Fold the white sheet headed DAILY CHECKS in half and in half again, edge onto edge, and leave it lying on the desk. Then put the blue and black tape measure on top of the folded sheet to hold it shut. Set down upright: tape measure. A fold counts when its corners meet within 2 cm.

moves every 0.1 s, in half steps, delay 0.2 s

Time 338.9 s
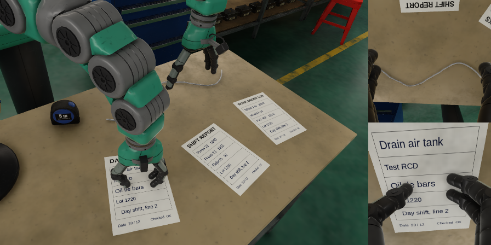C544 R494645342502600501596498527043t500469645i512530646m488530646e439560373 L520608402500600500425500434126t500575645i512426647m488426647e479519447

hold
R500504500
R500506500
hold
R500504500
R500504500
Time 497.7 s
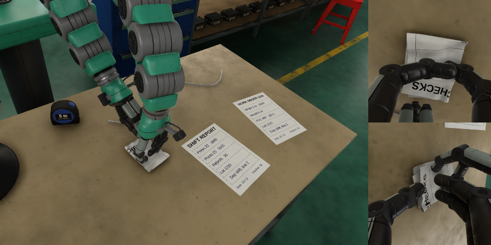C544 R489641378556571458547431445012t500485646i512514646m488514647e424534416 L498647366499600500442500419012t500525645i512518616m488475646e472557419

R510506490505508496500
R511506491503506498500
R512510493
R511510494500500497500
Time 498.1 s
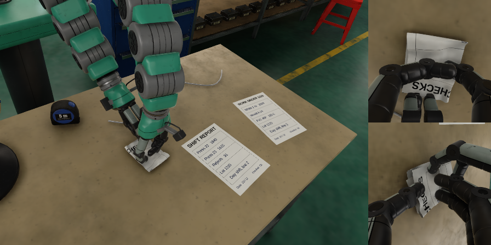C544 R491643375556571458541432439012t500485646i512514646m488514647e425536413 L498647366499600500442500419012t500525645i512518616m488475646e472557419

R506506498
R502502499
hold
hold
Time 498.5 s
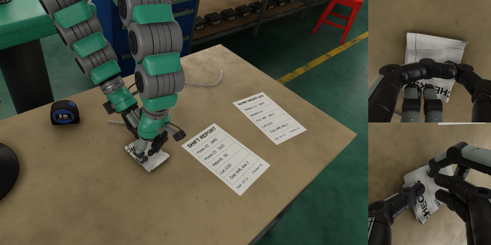C544 R492644375557571458540432439012t500485646i512514646m488514647e426538411 L498647366499600500442500419012t500525645i512518616m488475646e472557419

R500502500
R500506500
R500510500
R500512500
R500514500
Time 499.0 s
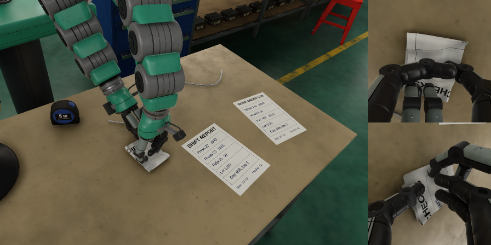C544 R492645374557571458540432439011t500485645i512514646m488514647e426538411 L498647366499600500442500419012t500525645i512518616m488475646e472557419

Rt500497501
R500510497t500495502
R500510497t500493503
R500510497t500492503
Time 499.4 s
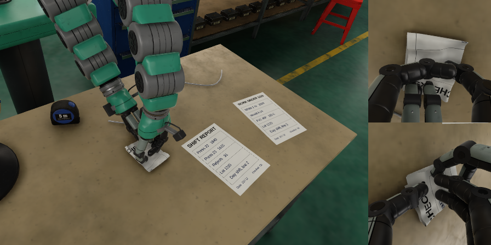C544 R492646375557571458540432439007t500490643i512514646m488514647e427539411 L498647366499600500442500419012t500526645i512518616m488475646e472557419

R500512497t500491504
Rt500489504
Rt500488504
Rt500487505
Rt500486505
Rt500485505
Rt500484505
R500514497t500483506 L498504501498500501500
Rt500482506 L498502501497500502500
Rt500481506 L498502501497502502500
Rt500481506 L500502500496502501500
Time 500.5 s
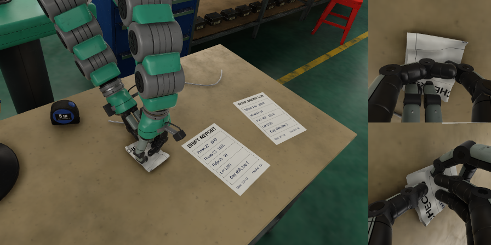C544 R492646375557571458540432439007t500489643i512514646m488514647e427540411 L498647366499600500442499419012t500526645i512518616m488475646e472557420

R500514497t500480506 L502500499494502502500
Rt500479506 L502500499494502502500
R502514499t500479506 L503502498496504498500
R500514500t500478506 L503502498498506497500
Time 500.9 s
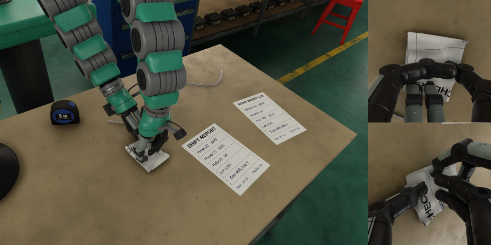C544 R492646375557571458540432439008t500489644i512514646m488514647e427539411 L498647366498600496441496420012t500526645i512518616m488476646e473555421

Rt500477506 L503502495498508497500
R500514500 L503502495496508498500
Rt500477505 L505502493498508497500
Rt500477505 L507502492498510497500
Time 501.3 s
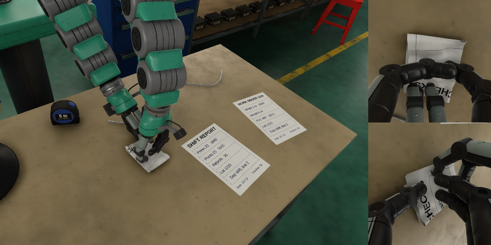C544 R492646374557571458540431439009t500488645i512514646m488514647e427539411 L499647365499600494437495422012t500526645i512518616m488476646e472554422

R498514501501500502500t500477505 L508502491496510495500
L510502490496510495500
L510500490495510497500
Rt500476505 L513500490493510495500
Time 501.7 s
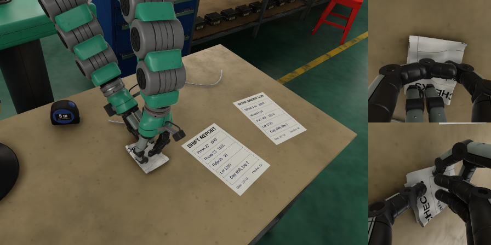C544 R493645374557570458540431439009t500487645i512514646m488514647e427539411 L499647364500600493432495426011t500526645i512518616m488478645e472554422

L514500492495510494500
L513498490496510495500
R491516507 L514498489493512495500
Rt500476504 L514500492493512495500
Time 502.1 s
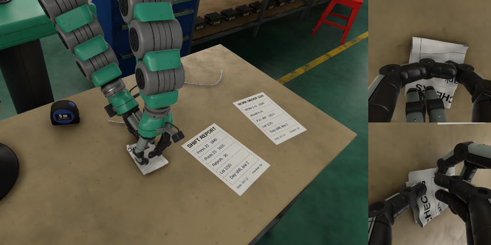C544 R493645374557570457539431439009t500488645i512514646m488514647e427540410 L500647363502600491428495431011t500527645i512518616m488480645e472554422

R492516506t500475504 L514498492495510494500
L508500491496510495500
Rt500475505 L505500491495510497500
L508498491495510497500
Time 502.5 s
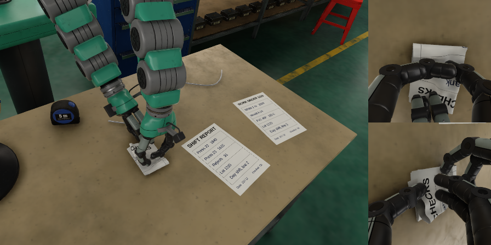C544 R493646374557570457539431439009t500488644i512514646m488514647e427540410 L502646362504599488423495436011t500527645i512518616m488478645e472554423

L508498491495508497500
L508500494496508495500
L505500496496508495500
Rt500475506 L505500496496506498500
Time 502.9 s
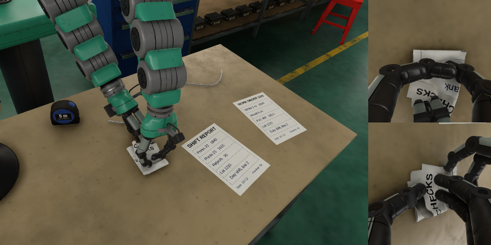C544 R493646374557570458540431439010t500487644i512514646m488514647e427540410 L503646360505599485419495442012t500527645i512518616m488477646e472554423

L505500496496506498500
L505500496498506497500
R495514504 L503502495499504498500
L502502496499504498500
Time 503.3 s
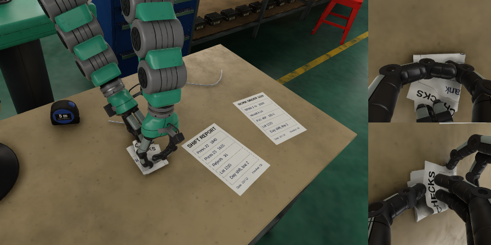C544 R493646374557570458540431439010t500487644i512514646m488514647e427540410 L504646360507598482416496446012t500527645i512518616m488476646e472553424

hold
hold
hold
L498500501
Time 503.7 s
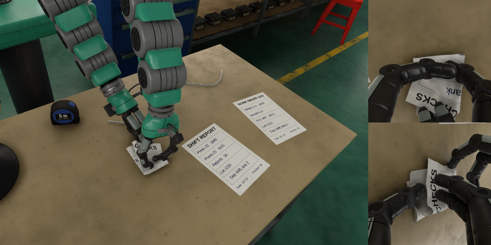C544 R493645374557570458540431439010t500486644i512514646m488514647e427539410 L504646359507598481414497448013t500527645i512518616m488476646e472553424

L497500502
L495500504
Rt500476506 L494500505
R497514502 L495498507
L495494507
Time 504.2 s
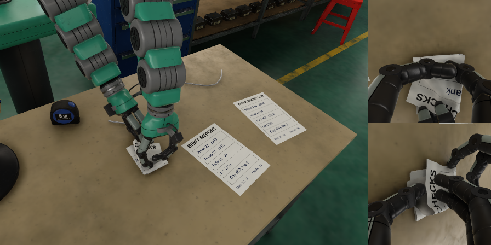C544 R493645374557570458540431439010t500486644i512514646m488514647e427539411 L504646359508598481414497448013t500527645i512518616m488475646e472553424

L494492505
L495490504
R497514502t500477505 L497492502
L498492501
